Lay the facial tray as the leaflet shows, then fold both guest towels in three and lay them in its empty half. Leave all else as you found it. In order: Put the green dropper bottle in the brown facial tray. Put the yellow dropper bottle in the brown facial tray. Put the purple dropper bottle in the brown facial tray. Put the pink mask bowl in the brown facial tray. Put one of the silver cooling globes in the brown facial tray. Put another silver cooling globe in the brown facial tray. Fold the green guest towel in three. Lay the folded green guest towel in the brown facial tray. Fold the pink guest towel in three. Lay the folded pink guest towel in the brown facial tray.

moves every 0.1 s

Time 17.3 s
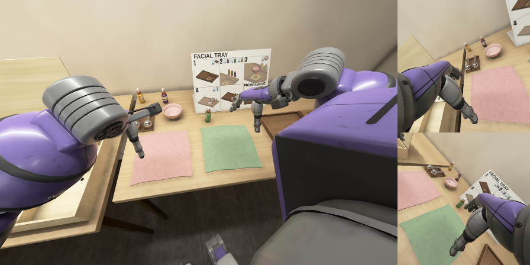C551 R539581331500600500447500585096t515488623i521606624m504606625r487607622e611561274 L452579309500600500552500415096t515512623i521394624m504394625r487393622e409564249 E468551

hold
R493501505500502500500t500506501i500494501m500494500r500494500
R483503512500505500500t500511501i500489501m500488500r500488500
R475504522500507500500t500511501i500488501m500488500r500488500
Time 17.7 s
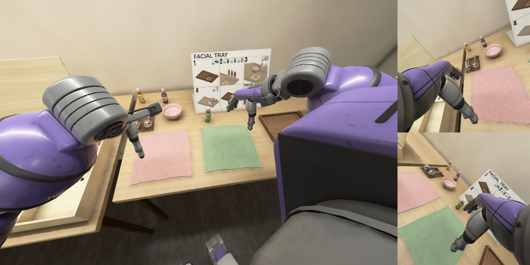C551 R534582335501600500452501587085t515496624i521596626m504597625r488597622e611557279 L452579309500600500552500415096t515512623i521394624m504394625r487393622e409564249 E468551

R470505531500508500500t500512500i500488500m500488500r500488500
R471505536500508500500t500512500i500489500m500488500r500488500
R475504540501508500500t500512500i500490500m500488500r500488500e476411547
R480504542501507501500t500502500i500500499m500499500r500494500
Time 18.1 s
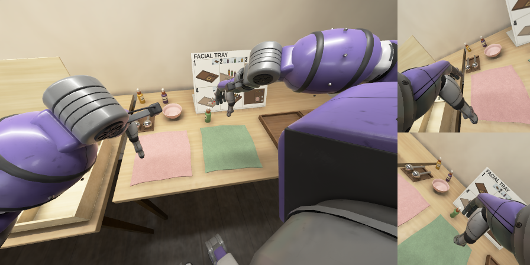C551 R522584351502600499462501593058t515510624i521583626m504583625r488583622e604525301 L452579309500600500552500415096t515512623i521394624m504394625r487393622e409564249 E468551

R478505545500505501500t500512500i500494500m500498500r500495500
R478504552501505501500t500503500i500496500m500496500
R478512551501505501500t500503500i500495500m500495500
R483525540501504501500t500503500i500497500m500499500
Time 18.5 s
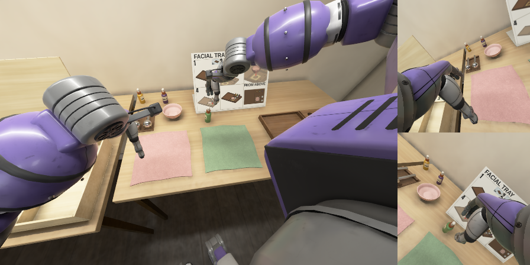C551 R514588372501600499469501595050t515515625i521579625m504580625r488579622e584507315 L453580309500600500552500415096t515512623i521394624m504394625r487393622e409564249 E468551

R488534527501503501500t501515498i500492499m500497499
R494533512t500502500i500498500m500498500
R498525503t500495500i500502500
hold
